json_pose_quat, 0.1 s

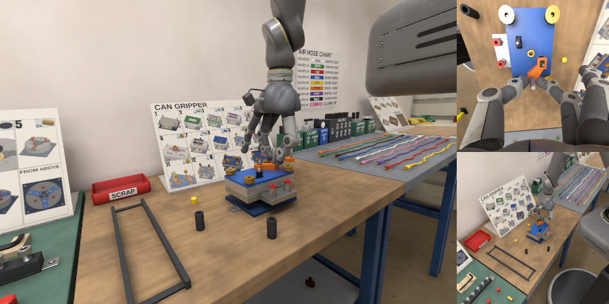R 430 147 114, 5 6 -100, 96 28 7, 12, tips 0 -20 175, 30 96 175, 0 16 178, -30 96 175. Base. Camera -57 367 241, 96 -19 -22, -21 -98 -6
{"arm": {"position": [0.430, 0.147, 0.114], "rotation": [0.002, 0.598, 0.800, 0.039], "gripper": 0.012, "thumb": [0.000, -0.020, 0.175], "index": [0.030, 0.096, 0.175], "middle": [0.000, 0.016, 0.178], "ring": [-0.030, 0.096, 0.175]}, "base": [0.000, 0.000, 0.000]}

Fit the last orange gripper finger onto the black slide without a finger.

{"arm": {"gripper": 0.022, "thumb": [0.000, -0.023, 0.175], "index": [0.030, 0.116, 0.163], "middle": [0.000, 0.021, 0.177], "ring": [-0.030, 0.113, 0.166]}}
